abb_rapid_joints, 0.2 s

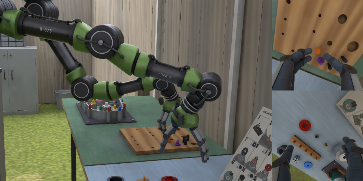R joints 3 73 3 11 -114 18, 707 -237 133, 0 -1 -100, 94 -34 0, 126, tips 0 -75 146, 12 74 147, -12 74 147. L joints -8 27 80 -25 -82 -136, 659 183 72, -8 -4 -100, 78 62 -9, 30, tips 0 24 145, 12 -23 146, -12 -23 146. Torso joints 655. Base. Camera 668 -1392 567, -10 97 -20, 99 11 3
T_ROB_R: MoveAbsJ [3.2,72.6,2.9,11.3,-113.8,17.7], vmax, fine, tool0;
T_ROB_R: g_MoveTo 126.1;
T_ROB_R: Set_thumb [0.0,-74.9,145.6];
T_ROB_R: Set_index [11.5,73.6,146.7];
T_ROB_R: Set_middle [-11.5,73.6,146.7];
T_ROB_L: MoveAbsJ [-7.6,26.8,80.1,-25.2,-82.1,-136.1], vmax, fine, tool0;
T_ROB_L: g_MoveTo 29.8;
T_ROB_L: Set_thumb [0.0,24.1,145.3];
T_ROB_L: Set_index [11.5,-22.6,146.3];
T_ROB_L: Set_middle [-11.5,-23.1,146.3];
Set_torso [655.0];
Set_base [0.0,0.0,0.0];

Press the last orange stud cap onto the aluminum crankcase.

T_ROB_L: MoveAbsJ [-7.4,26.8,80.0,-25.1,-81.9,-136.2], vmax, fine, tool0;
T_ROB_L: g_MoveTo 29.9;
T_ROB_L: Set_thumb [0.0,24.2,145.3];
T_ROB_L: Set_index [11.5,-22.7,146.2];
T_ROB_L: Set_middle [-11.5,-23.2,146.3];
